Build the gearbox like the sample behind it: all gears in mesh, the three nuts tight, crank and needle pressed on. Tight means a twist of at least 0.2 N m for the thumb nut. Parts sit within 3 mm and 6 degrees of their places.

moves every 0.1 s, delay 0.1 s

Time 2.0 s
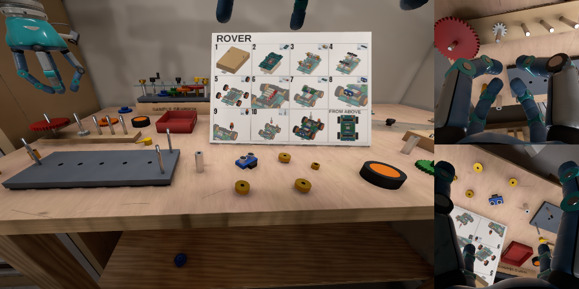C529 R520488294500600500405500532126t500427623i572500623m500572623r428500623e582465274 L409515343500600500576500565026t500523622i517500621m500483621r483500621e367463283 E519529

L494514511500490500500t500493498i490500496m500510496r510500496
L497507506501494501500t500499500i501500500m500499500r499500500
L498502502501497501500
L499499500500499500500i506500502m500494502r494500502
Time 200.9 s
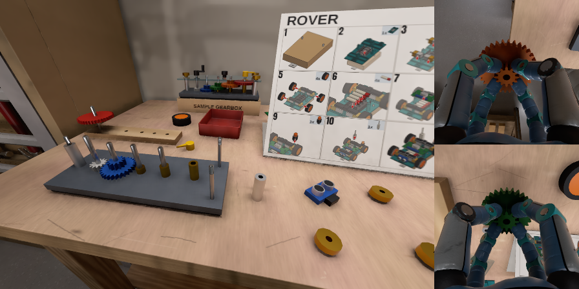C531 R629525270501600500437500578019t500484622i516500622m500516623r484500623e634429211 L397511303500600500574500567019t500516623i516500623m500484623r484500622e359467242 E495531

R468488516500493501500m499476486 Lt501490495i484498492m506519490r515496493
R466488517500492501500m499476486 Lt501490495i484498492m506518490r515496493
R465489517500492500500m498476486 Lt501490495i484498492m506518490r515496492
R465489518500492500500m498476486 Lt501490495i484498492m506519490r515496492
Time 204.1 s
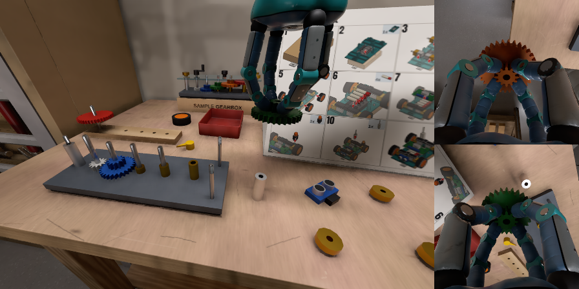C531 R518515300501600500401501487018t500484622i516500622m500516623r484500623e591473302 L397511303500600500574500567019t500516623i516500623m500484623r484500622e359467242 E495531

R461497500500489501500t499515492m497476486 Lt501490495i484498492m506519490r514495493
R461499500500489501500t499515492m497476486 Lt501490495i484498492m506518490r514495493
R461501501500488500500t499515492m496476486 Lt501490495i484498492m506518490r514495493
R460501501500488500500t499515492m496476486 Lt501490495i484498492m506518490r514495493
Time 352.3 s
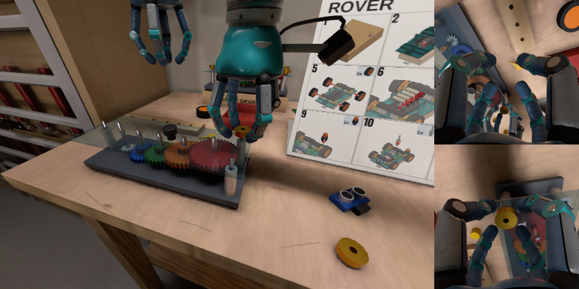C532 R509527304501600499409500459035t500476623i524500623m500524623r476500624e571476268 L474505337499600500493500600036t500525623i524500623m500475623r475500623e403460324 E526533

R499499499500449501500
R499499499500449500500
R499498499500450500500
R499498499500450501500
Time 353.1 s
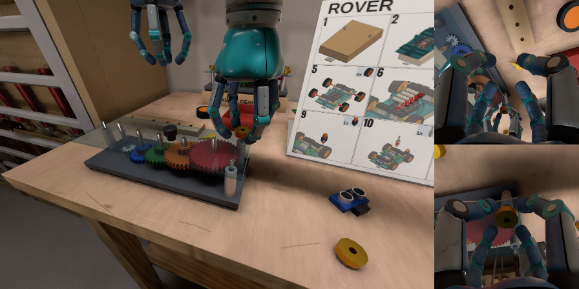C532 R509527304501600499536499407035t500476623i524500623m500524623r476500624e571474268 L474505337500600500493500600036t500525623i524500623m500475623r475500623e403460323 E526533

R500499500500470500500
R499499500500483500500
R499498499
hold
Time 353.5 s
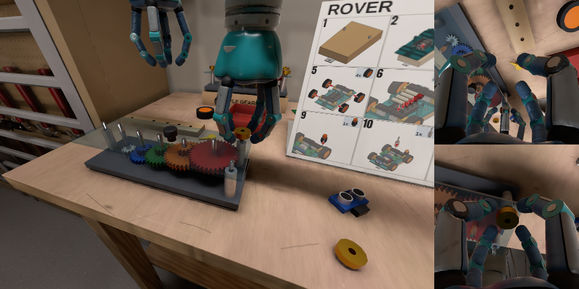C532 R509528304501600499568499427035t500476623i524500623m500524623r476500624e570474268 L474506337499600500493500600036t500525623i524500623m500475623r475500623e403460323 E526533

hold
Rt500504500i496500500m500495500r505500500
Rr506500500
R501499499t500505500i495500500m500494499r506500499
Rt500505500i495500500m500494499r506500499
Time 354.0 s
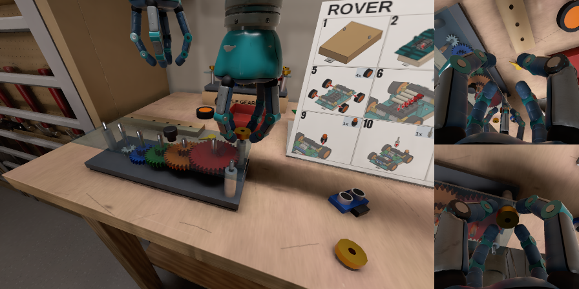C532 R509528304501600499568499427029t500479623i522500623m500522623r479500624e571474268 L474505337499600500493500600036t500525623i524500623m500475623r475500623e403460324 E526533

Rt500505500i495500500m500495500r506500500
Rt500499500i499500500m500496500r501500500
Rt500504498i494500497m500495497r506500497
Rt500511494i485500492m500486492r515500491
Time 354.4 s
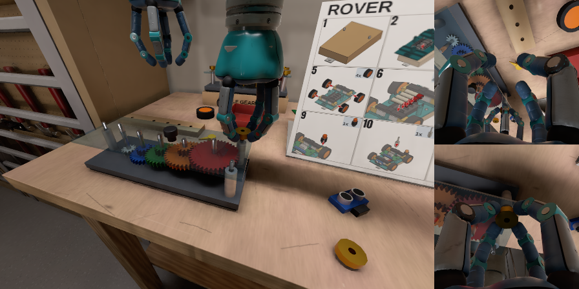C532 R509528304501600499568499427023t500481624i519500624m500517624r482500624e571474268 L474505337499600500493500600036t500525623i524500623m500475623r475500623e403460324 E526533

Rt500516492i479500489m500481489r521500488
Rt500513494i484500492m500485492r516500491
hold
Ri484500492m500485492r516500491
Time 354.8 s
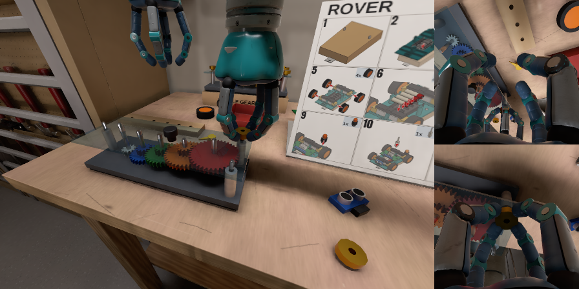C532 R509528304501600499568499427020t500483623i517500622m500516622r484500622e571474268 L474505337499600500493500600036t500525623i524500623m500475623r475500623e403460323 E526533

Rm500484492r517500491
hold
Rt500513493i483500491m500483491
Ri482500491r518500490
hold
Rt500514493i481500490m500482490r519500489
R499498499500502500500
R499498499500511500500m500481490r520500489
R499498499500522500500i480500489m500481489
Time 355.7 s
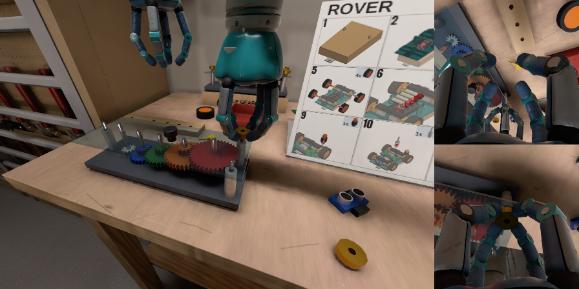C532 R509528304501600499566499425019t500483622i517500622m500516622r484500622e571474268 L474505337499600500493500600036t500525623i524500623m500475623r475500623e403460324 E526533

R499498499500534500500m500480489
R499498499500544500500t500515492i479499488r521499488
R499498499500548499500m500480488e500499500
R500498499500548499500m500479488
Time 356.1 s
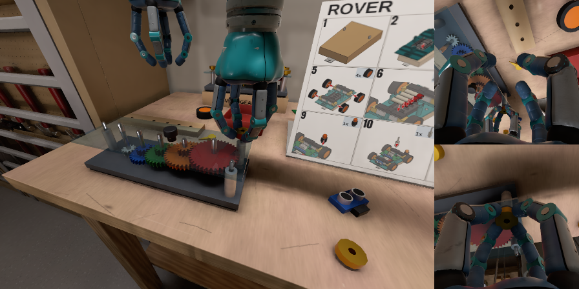C532 R509528304500600498516498401019t500483622i517500622m500516622r484500622e571475268 L474506337499600500493500600036t500525623i524500623m500475623r475500623e403460324 E526533

R500498499500548499500t500516491i478499487r522499487
R500498499501549499500
R500498499501549499500
R500498498500549500500
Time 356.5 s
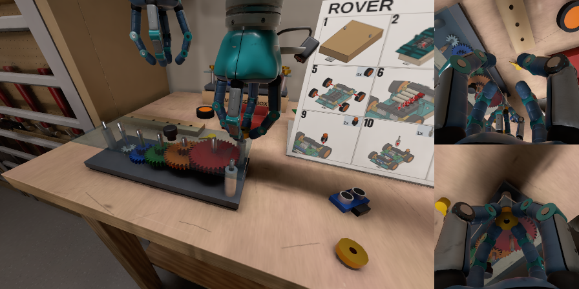C532 R509528304501600499446500416019t500483622i517500622m500516622r484500622e571475268 L474505337499600500493500600036t500525623i524500623m500475623r475500623e403460323 E526533

R500498498500548500500
R500497498500548499500e499500500
R499497498500549499500e499499500
R499498498500549499500
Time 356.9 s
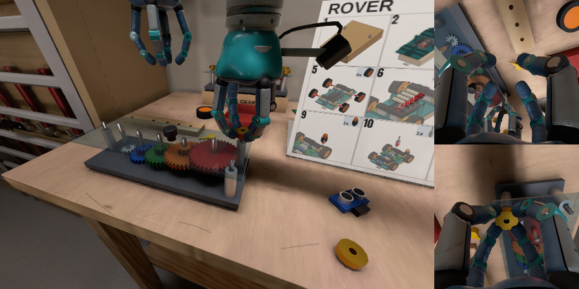C532 R509528304500600499404500473019t500483622i517500622m500516622r484500622e571477267 L474505337500600500493500600036t500525623i524500623m500475623r475500623e403460323 E526533

R499497498500548499500
R499497498500548500500
R499497498500549500500
R499497498500549499500
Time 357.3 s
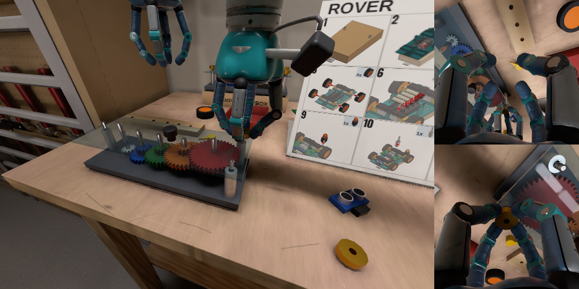C532 R509528305500600499410501544019t500483622i517500622m500516622r484500622e570478267 L474505337499600500493500600036t500525623i524500623m500475623r475500623e403460323 E526533

R498497498500548499500e499501500
R498497498501548500500
R498497497501549500500i479499488r522499487
R498497498500549500500
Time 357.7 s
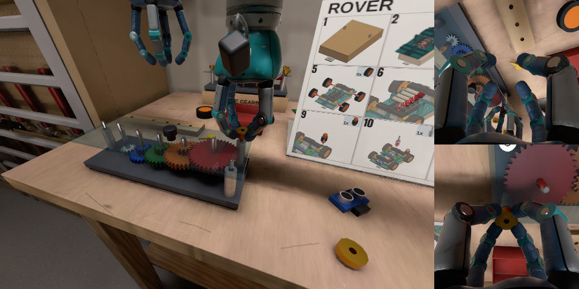C533 R511529305501600499462501593019t500483622i517500622m500516622r484500622e572481267 L476506337499600500492500600036t500525623i524500623m500475623r475500623e405461323 E526533

R498497498500548499500
R498497498500548499500
R498497499500548500500e499502500
R498497499501548500500
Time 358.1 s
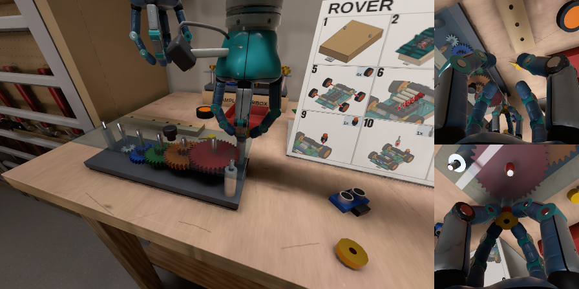C532 R509528305501600498534501594019t500483622i517500622m500516622r484500622e569482267 L474505337499600500493500600036t500525623i524500623m500475623r475500623e403460323 E526533

R499497499501549500500
R499497499500549500500
R499497499500548499500
R499497499500547499500
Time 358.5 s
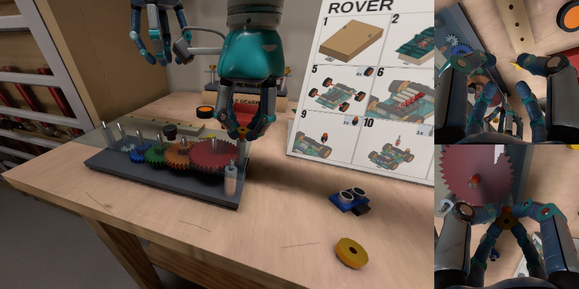C533 R511529304500600498588500548019t500483622i517500622m500516622r484500622e572485267 L476506337499600500492500600036t500525623i524500623m500475623r475500623e405461323 E526533

R498497499501540500500
R498496499501529500500
R499496499500516500500
Ri479499488m499478487r522499487
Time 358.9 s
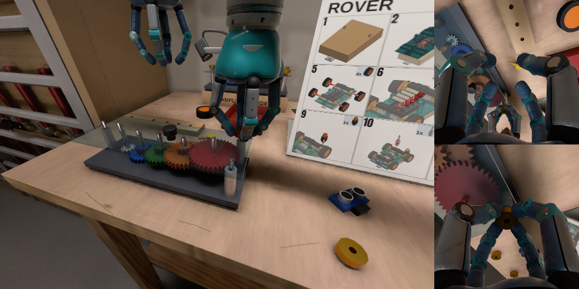C533 R511529304500600498600500497019t500483622i517500622m500516622r484500622e571488266 L476506337499600500492500600036t500525623i524500623m500475623r475500623e405461323 E526533

hold
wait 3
Rt500508496i489499495m500488494r512499494
Rt500499500i499500500m500499500r501500500
Rt500498500i501500500m500501500r499500500
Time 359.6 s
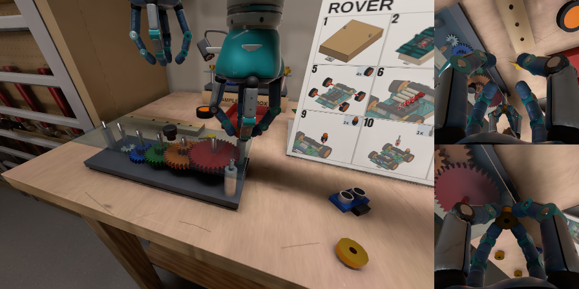C533 R511529304500600498600500495020t500483622i517500622m500516622r484500623e571488266 L476506337499600500492500600036t500525623i524500623m500475623r475500623e405461323 E526533

Rt500498500i502500500m500502500r498500500
R499498499t500497500i503500499m500503499r497500499
Rt500497500i503500499m500503499r497500499
hold
